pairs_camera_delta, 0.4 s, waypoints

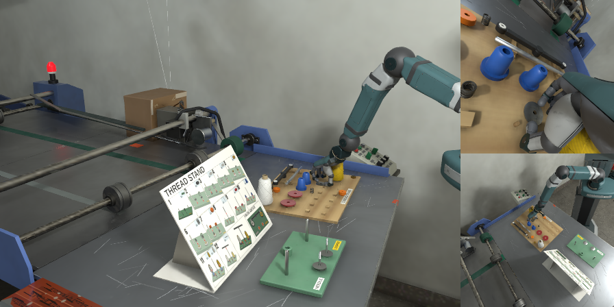R 362 124 1946, 2 94 33, -59 -26 77, 19, tips 17 23 107, 17 69 108, 6 44 66. Base. Camera 757, -2 -95 -32

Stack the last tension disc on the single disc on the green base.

position x=+0 y=-17 z=-11 rotation rx=+0.0 ry=+0.1 rz=-0.1 grip=-15 thumb thumb_x=+0 thumb_y=+2 thumb_z=-1 index index_x=+0 index_y=-4 index_z=-1 middle middle_x=+0 middle_y=+0 middle_z=-1
